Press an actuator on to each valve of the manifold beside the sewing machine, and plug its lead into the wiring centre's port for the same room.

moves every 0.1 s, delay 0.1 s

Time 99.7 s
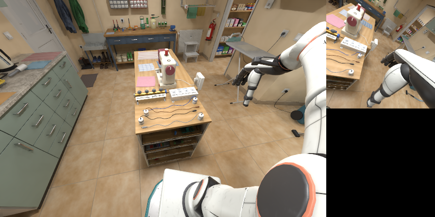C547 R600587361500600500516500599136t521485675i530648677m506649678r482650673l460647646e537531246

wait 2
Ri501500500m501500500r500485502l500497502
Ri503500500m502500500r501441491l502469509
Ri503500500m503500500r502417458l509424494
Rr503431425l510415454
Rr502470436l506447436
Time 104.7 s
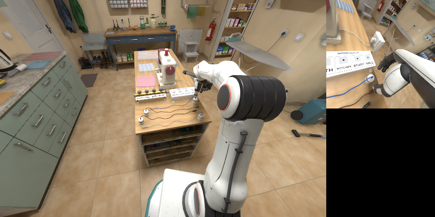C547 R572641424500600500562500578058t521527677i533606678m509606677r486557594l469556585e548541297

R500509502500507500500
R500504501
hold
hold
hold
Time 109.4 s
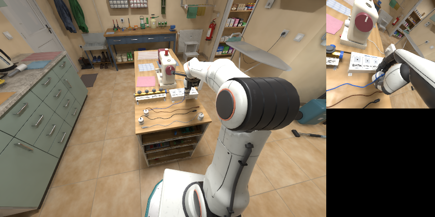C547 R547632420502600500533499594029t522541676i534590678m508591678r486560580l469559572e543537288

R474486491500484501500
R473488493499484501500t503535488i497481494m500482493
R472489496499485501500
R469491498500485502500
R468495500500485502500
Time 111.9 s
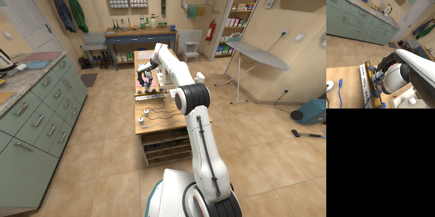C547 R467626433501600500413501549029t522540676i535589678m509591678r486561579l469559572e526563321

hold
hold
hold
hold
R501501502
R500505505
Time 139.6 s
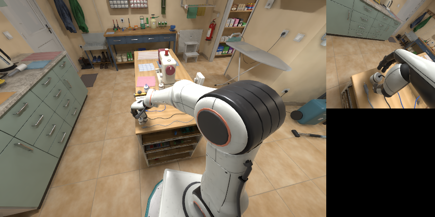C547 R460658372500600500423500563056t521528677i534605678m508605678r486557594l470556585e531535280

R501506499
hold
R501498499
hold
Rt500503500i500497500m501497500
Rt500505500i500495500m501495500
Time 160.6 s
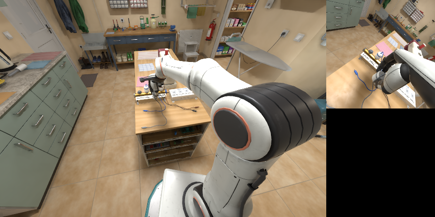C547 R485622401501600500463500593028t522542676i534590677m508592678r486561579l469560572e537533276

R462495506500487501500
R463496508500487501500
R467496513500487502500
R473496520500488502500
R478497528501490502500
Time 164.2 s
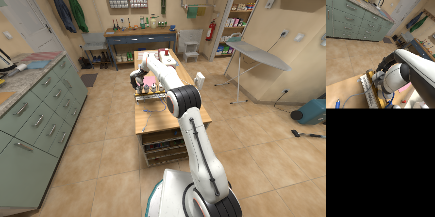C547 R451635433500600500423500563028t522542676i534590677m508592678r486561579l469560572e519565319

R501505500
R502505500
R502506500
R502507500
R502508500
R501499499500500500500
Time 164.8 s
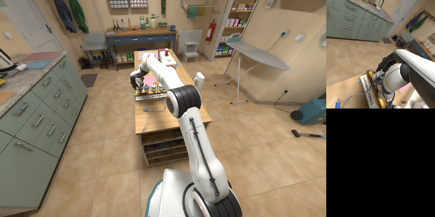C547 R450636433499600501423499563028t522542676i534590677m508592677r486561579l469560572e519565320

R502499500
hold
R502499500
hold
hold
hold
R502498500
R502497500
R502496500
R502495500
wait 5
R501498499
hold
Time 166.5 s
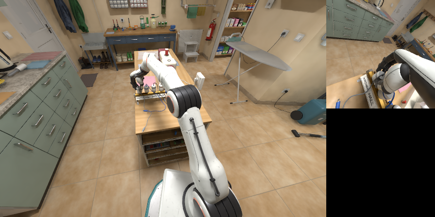C547 R451636432499600500423499563028t522542676i534590677m508592677r486561579l469560572e519564319

hold
hold
R501498499
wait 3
R501499499t503533489i498485496
Rt501521494i498493498m501491497r500499502l501498503
Rt500500499i499506500m501504500r500497509l501499505
Rt499487500i500514500m501512500r500499509l501497510
Rt499485500i500515500m501513500r500499506
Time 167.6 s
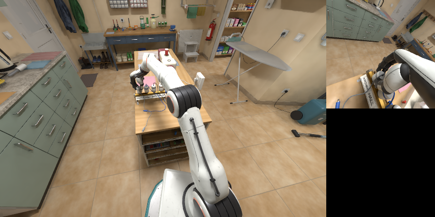C547 R451636433499600501423499563033t522540676i533594677m509595677r486558585l469558576e519564319

Rt499486501m500510501r500500503
Rt500495500i500503500m500503500r500500503l500500502
Rt500500501r500500503l500499502
Rt500502500m500499500
Rt500501500r500499502
Rl501500500
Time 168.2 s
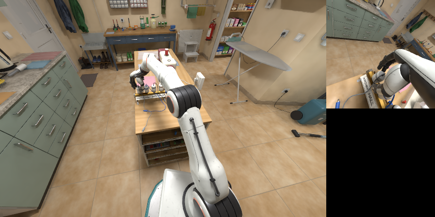C547 R451636432499600500423499563057t521528677i534606678m509605678r486558593l469555585e519564319

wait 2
R501490499
R502480500
R503472500
R503468498
R501463498
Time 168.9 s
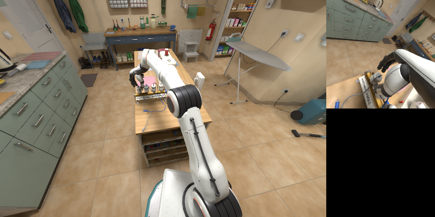C547 R451629433499600501423499563057t521527677i534606678m509605678r486558593l470555584e519564319

R502460497499501500500
R508472487499502500500
R515486476500504500500
R520494468500505500500
R521497465500506499500
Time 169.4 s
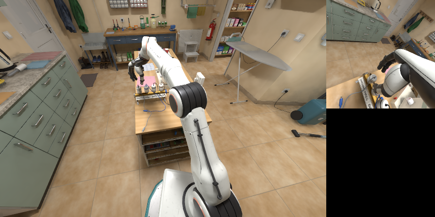C547 R454614428499600500425499566057t521527677i534606678m509605678r486558593l470555584e522557313

R521500466500506499500
R519499470499504499500
R517499475499503499500
R513499482499503499500
R508499489
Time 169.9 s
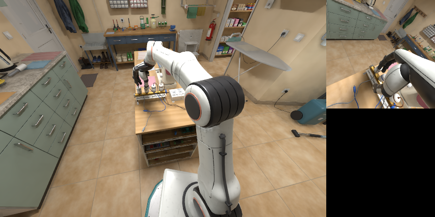C547 R464614412499600501432499573057t521527677i534606678m509605678r486558593l470555584e529541294

hold
hold
hold
R500499498500500500500
Rt500497501i499504502m500497498
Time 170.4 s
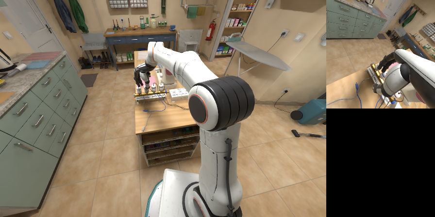C547 R466614409500600500433500574057t521527677i534606678m509605678r486558593l470555584e530540292

R501499499t500486502i497517503m498478486
Rt500471502i494529502m498465463
Rt500465498i490534497m500463443
Rt501473496m500481448
Ri494512496m501494474
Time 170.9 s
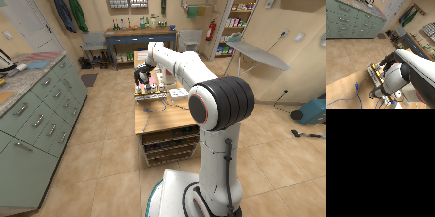C547 R466614409500600500433500574082t521499679i528637680m507568638r486558593l470555584e530540292

Rt500494499m501499488
Rm501500495
hold
hold
hold
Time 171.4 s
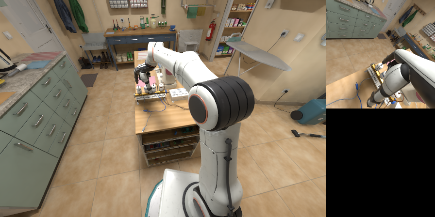C547 R466614409500600500433500574100t521484675i522648676m509562606r486558593l470555584e530540292

R507500497500502499500t500501500i499495501
R515501495499504497500t500506501i499487502
R523500493498507495500t500511501i500482501
R529501492498509493500t500515501i500486501
R535502491498511492500t500513500i500488500
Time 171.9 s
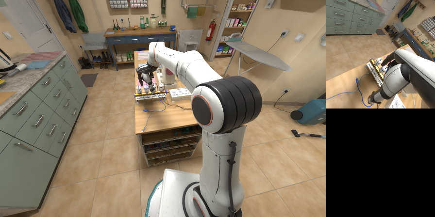C547 R474615407505600498439505579082t522494677i521631678m509562606r486558593l470555584e531539290

R539502492498512491500t500512500i500488500
R540501492499513490500t500512500i500489500
R539500490499513490500t500512500i500488500
R538501490500512490500t500511500i500488500
R538502492500512489500t500510500i500488500
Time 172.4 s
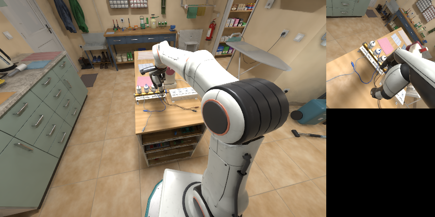C547 R495616403519598493461515591052t522514677i521613678m509562606r486558593l470555584e534535283

R538508494500513489500t500510500i500488500
R535512496501513489500t500510500i500488500
R535515498501513489500t500510500i500487500
R536515500501512489500t500510500i500494500
R537516502501512488500t500511500i500494500
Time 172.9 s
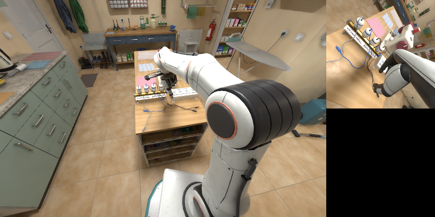C547 R515622401534593487487518598027t522530677i522594678m509562606r486558593l470555584e536535281

R536516502502511488500t500511500
R536516502503511488500t500502499i500494499m500500499
R539517500503511488500t501511497i502486496m500500496r500500497l500501498
R539518500504510488500t500503500i499500500m499500500r500500501l500500501
R539518500504510487500t500506499i500496499m500500499r500500499l500500499
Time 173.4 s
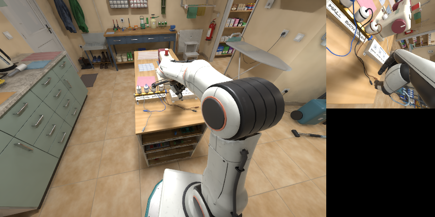C547 R536630402548586482512514598007t522543675i523582676m509562603r486558592l470556583e535536285

R536523501504509487500t500511497i501491497m500500497r500500497l500500497
R533527502504507487500t499498501i499503501m500500501r500500501l500500501
R529528501503505487500t499495502i498509502l500500502
R525526499503504489500i498511503
R519520499503503491500
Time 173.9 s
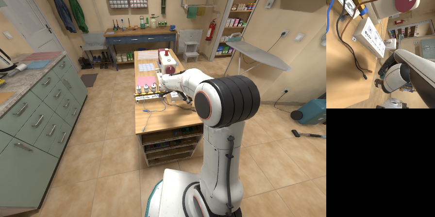C547 R555643402563575479528504596009t521544676i522587678m509562605r486557593l470556585e534540294

R515513500502501494500
R508507500501500497500
hold
hold
hold
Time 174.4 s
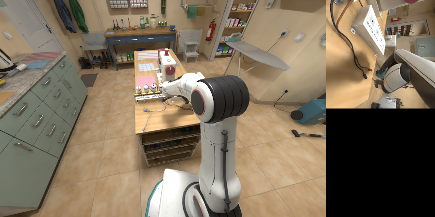C547 R560648403567571479530499595011t521543676i522589678m509562606r486557594l469556585e533543298

R502502498
R505506497
R508511497500499499500
R509514497500498499500
R509517496
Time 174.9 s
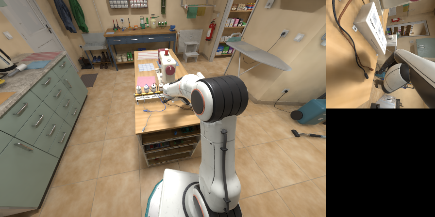C547 R562652402568570480529499596011t521543676i522589678m509562606r486557594l469556585e533543299

R509519495500499500500
R507520496500499500500
R504518498
R501513499
R501510498
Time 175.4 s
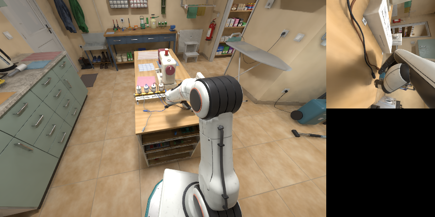C547 R565662401569570481527499596011t521543676i522589678m509562606r486557594l469556585e533546303

R501504498
hold
hold
R500500500
R499501501500500501500
R499502501
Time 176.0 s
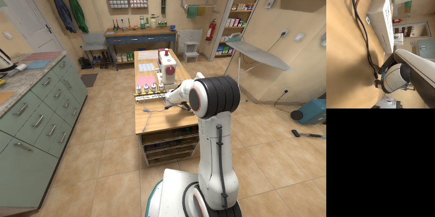C547 R565664401569570481527499596011t521543676i522589678m509562606r486557594l469556585e533547305

R500501500501500501500
R500501499
R501501499
hold
R501501499
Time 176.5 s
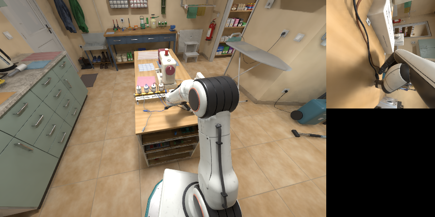C547 R565665402568571482527499596011t521543676i522589678m509562606r486557594l469556585e533547305

R500501499
R500501498
R501499499
Rt501500500i500501500
hold
R500499498
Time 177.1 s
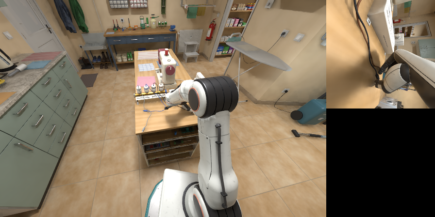C547 R565666402568571482527499596011t521543676i522589678m509562606r486557594l469556585e533547305

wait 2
Rt500502500i500498500
Rt500504500i500495500
Rt500504500i500494500
Rt500504500i501494500
Rt500504500i501493499
Rt500504500i501493499
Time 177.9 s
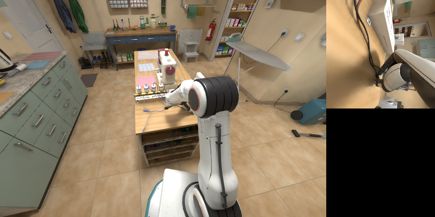C547 R565666402568571482527499596005t521547676i522584679m509562605r486557594l469556585e533547305

Rt500504500i501494500
Rt500504500i500497500
Rt500506498i501493497m500500499r500500499l501500499
Rt502515494i503484493m500500495r500500496l501500496
Rt503523491i505476490
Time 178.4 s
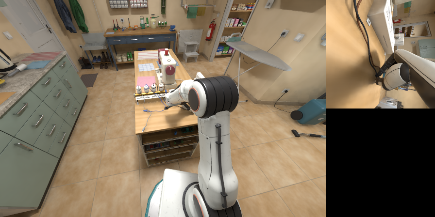C547 R565666402568571482527499596000t521551676i523579678m509562605r486557593l470556584e533547305

Rt503520493i504480492m500500495r500500496l501501496
Rt502522492i503478490m500500496r500500496l501501496
Ri501480491m500500496r500500496
Ri502484493m500500496r500501496l500501497
R501503498m500500496r500501496l500501497
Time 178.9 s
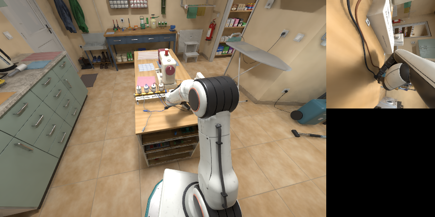C547 R565665402568571482527499596000t517560673i524571675m509562597r486557586l470557578e533547305

Rt507513496i503486494m500500496r500501496l500501497
Rt506509497i502490496m500500496r500501497l500501497
Rt506504499i501495498m500501498r499502498l500501499
Rt504501500i500498499r499501500
R501502498t501500500i500499500m500500501r500500501l500500501
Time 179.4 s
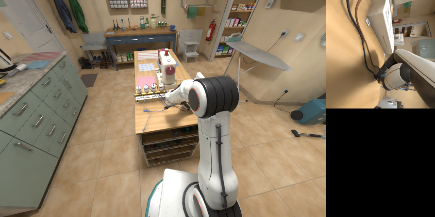C547 R565665402568571482527499596000t517560673i525572676m509563592r486559582l470559574e533547305

R502500498t501500500i501500500r501499501
R502497499t500499500i500500499
R502493499t501498500i500501499
R501490499500500500500t501496500i499504500m500499502r500500501l501499501
R501489499t503488502i498513502m500499507r499500504l501497504
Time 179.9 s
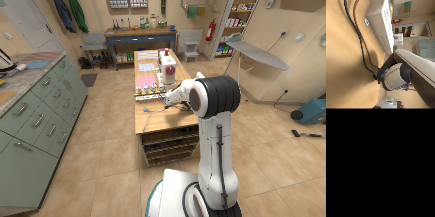C547 R565663402568571482527499596000t517558673i524573675m509563593r487558583l469558575e533546304

R501489499t503487503i497515503m500499507r499500505l500499503
R501490499t503489503i498512502m500500507r499500505l500499503
R500492499i499506501m500499505r500501505l500500502
R500493499t501497500i499503500m500500503r500500503l500500502
Rt501498500m500500503r500500503l500500502
